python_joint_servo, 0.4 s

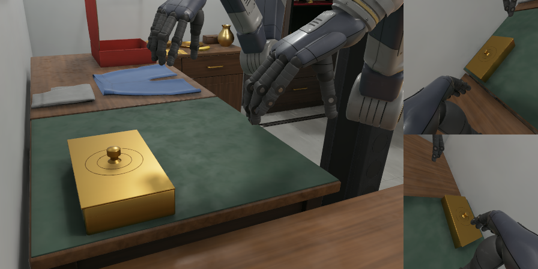R joints -40 34 19 109 -4 -100 -20, 480 -8 202, 13 -2 -99, 81 58 9, 96, tips 15 -10 124, 21 104 125, 4 104 125, -13 105 122, -28 102 104. L joints 23 33 7 108 28 -114 -37, 462 305 184, 0 0 -100, -91 41 0, 96, tips 15 10 124, 21 -103 125, 4 -104 125, -12 -105 121, -28 -102 103. Torso joints 572. Base. Camera 804 659 359, -45 -80 -41, -88 48 1
right.servo_j([-0.692, 0.601, 0.339, 1.905, -0.071, -1.737, -0.354])
right.gripper.move(0.096)
right.move_thumb(0.015, -0.010, 0.124)
right.move_index(0.021, 0.104, 0.125)
right.move_middle(0.004, 0.104, 0.125)
right.move_ring(-0.013, 0.105, 0.122)
right.move_little(-0.028, 0.102, 0.104)
left.servo_j([0.401, 0.572, 0.128, 1.878, 0.490, -1.987, -0.639])
left.gripper.move(0.096)
left.move_thumb(0.015, 0.010, 0.124)
left.move_index(0.021, -0.103, 0.125)
left.move_middle(0.004, -0.104, 0.125)
left.move_ring(-0.012, -0.105, 0.121)
left.move_little(-0.028, -0.102, 0.103)
torso.move(0.572)
base.move(0.000, 0.000, 0.000)

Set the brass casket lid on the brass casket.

right.servo_j([-0.702, 0.554, 0.344, 2.007, -0.085, -1.798, -0.328])
right.move_thumb(0.015, -0.012, 0.123)
right.move_index(0.021, 0.106, 0.124)
right.move_middle(0.004, 0.106, 0.125)
right.move_ring(-0.013, 0.107, 0.122)
right.move_little(-0.029, 0.105, 0.102)
left.servo_j([0.471, 0.579, 0.059, 1.904, 0.538, -2.011, -0.598])
left.move_thumb(0.015, 0.012, 0.123)
left.move_index(0.021, -0.106, 0.124)
left.move_middle(0.004, -0.107, 0.125)
left.move_ring(-0.013, -0.107, 0.121)
left.move_little(-0.028, -0.105, 0.103)
